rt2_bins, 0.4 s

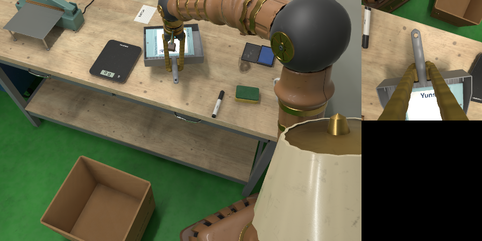R 752 42 1011, 9 -4 -99, 36 93 -1, 17. Camera -21 390 1979, 47 -23 -86, -43 -90 0

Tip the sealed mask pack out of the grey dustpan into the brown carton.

0 86 195 134 128 129 167 254
